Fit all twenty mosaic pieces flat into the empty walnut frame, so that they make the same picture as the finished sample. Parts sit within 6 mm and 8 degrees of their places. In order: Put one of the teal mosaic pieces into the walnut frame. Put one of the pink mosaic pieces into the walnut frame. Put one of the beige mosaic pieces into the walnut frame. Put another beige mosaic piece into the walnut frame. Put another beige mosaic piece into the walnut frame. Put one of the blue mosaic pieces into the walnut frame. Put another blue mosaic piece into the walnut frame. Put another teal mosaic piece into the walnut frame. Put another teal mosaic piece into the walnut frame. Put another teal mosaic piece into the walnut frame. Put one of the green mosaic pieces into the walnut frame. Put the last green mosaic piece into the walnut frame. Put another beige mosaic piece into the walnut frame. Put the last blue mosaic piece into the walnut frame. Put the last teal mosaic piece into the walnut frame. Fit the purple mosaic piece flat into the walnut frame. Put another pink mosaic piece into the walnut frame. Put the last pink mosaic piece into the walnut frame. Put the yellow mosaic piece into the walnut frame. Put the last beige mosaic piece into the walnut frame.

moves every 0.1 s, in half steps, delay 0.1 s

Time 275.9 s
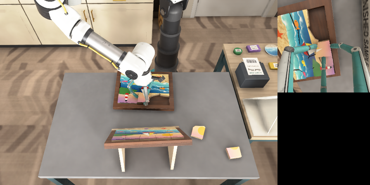C556 R502718391500600501431500428047t500469699i527515699m475514699e428603414

Rt500501500i498499500m501499500
Rt500499500i501500500m500501500
Ri502500500m499501500
Rt500498500i502501500m498501500
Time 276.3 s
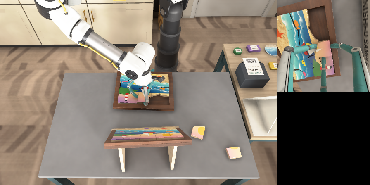C556 R502718391500600501431500428050t500468699i528516699m475514699e428603414

hold
Rt500499500m497502500
hold
hold
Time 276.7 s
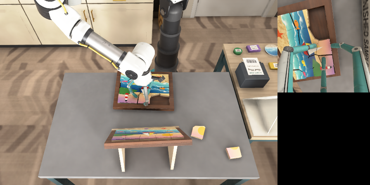C556 R502718391500600501431500428053t500467699i529516699m471516699e428603414

Rm499501500
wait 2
R500488503
R504478501t500499500i501501500m499501500
R523468497500506500500
R546468489500514500500t500497500i502502500m498501500
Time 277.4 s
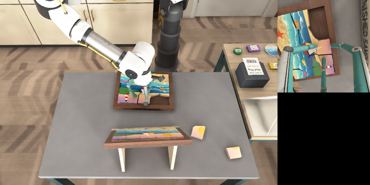C556 R503716390500600501430500428056t500466699i529517699m470517699e427602414

R579476481500522500500t500498500e546504439
R600488473499526501500t500497500i503502500m498501500
R612494471499528501500i502501500
R618496474500528500500t500497500i503501500m498501500
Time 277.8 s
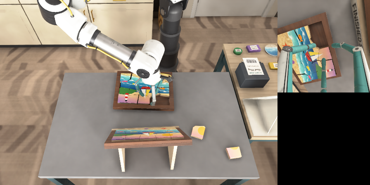C556 R518713386500600501421500439061t500463699i532519699m468518699e439604402

R618496477500528500500m498501500
R615498477500528500500t500498500i502501500m497502500
R617498476499530499500
R614498473499530499500t500498500i502501500m498501500e599508445
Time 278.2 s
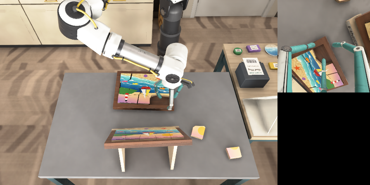C556 R536713382499600501412500452066t500460699i534519699m466520699e457606388

R611498464499534499500
R602496453499536499500
R579496431499538499500
R553498412500536500500
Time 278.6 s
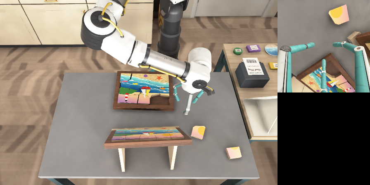C556 R555713375500600501404500471069t500459699i535520699m465520699e475608381

R531502397500532500500
R524506396499528499500
R519516413499524499500
R515526435497520500500
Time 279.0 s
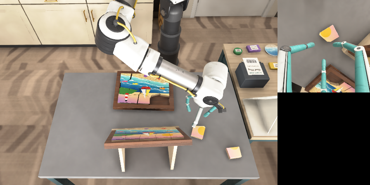C556 R562714357500600502400500490069t500459699i535520699m465520699e482610379

R510528457497512500500
R506522473497508500500
hold
hold
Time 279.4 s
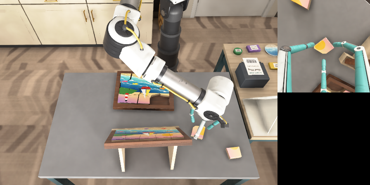C556 R564719349500600501400500498069t500459699i535520699m465520699e486613378

hold
hold
R501500501
R501504501
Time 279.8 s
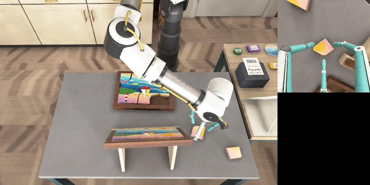C556 R564719349500600501400500499069t500459699i535520699m465520699e486613378

R501510501
R502514504
R502516504
R502516504
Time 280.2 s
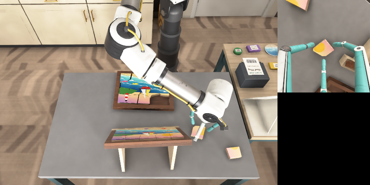C556 R564722349500600501400500499069t500459699i535520699m465520699e487614379

R500512503
R500508503
hold
hold
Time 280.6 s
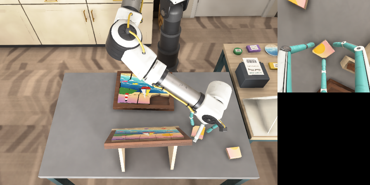C556 R564724349500600501400500499069t500459699i535520699m465520699e488615379

hold
Rt500505500i495498500m505497500
Rt500511500i491495500m509495500
Rt500504500i495497500m505497500
R500498503i500499500m501500500
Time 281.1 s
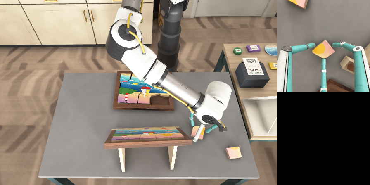C556 R564724349500600501400500499054t500467699i529517699m471517699e488615379

Rt500503500i501500500m500500501
Rt500506499i494497499m506497499
Rt500507499i492496499m508495498
Rt500505499i492496499m508495498
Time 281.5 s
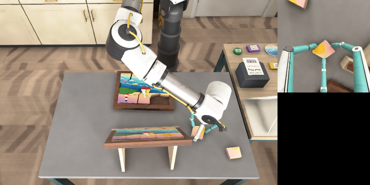C556 R564724349500600501400500499051t500469699i528516699m472516699e488615379

hold
hold
R502486504e497490500
R502476504
R499462507
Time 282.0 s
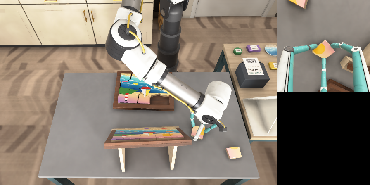C556 R564722349500600501400500499051t500469699i528516699m472516699e487614378

R495454514500498500500
R491448530500496500500
R486450550500494500500
R481462576500492500500
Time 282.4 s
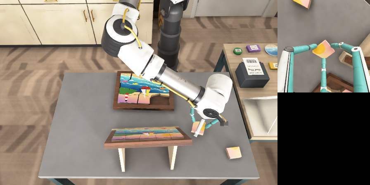C556 R562715353500600500400500497051t500469699i528516699m472516699e483610379

R477474594500488500500
R472486605501486501500
R462492604501486501500
R442494591501486501500e434488523
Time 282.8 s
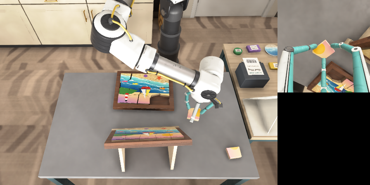C556 R557711370500600500401500489051t500469699i528516699m472516699e474608381

R420494573501484501500
R404492555500484500500
R395492544501486501500
R394492540501488501500
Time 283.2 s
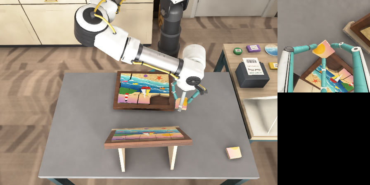C556 R541711380500600500402500480051t500469699i528516699m472516699e459606388

R394494540501488501500
R402500539500488500500
R415506538500488500500
R437508531501490501500
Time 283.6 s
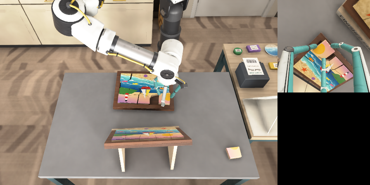C556 R524711386500600500404500473051t500469699i528516699m472516699e442604399

R457508522
R476504513
R490500507
hold
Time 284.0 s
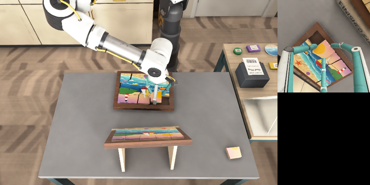C556 R517712389500600501405500470051t500469699i528516699m472516699e437604403

hold
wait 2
R501504501
R501508501i493496498
R501512501
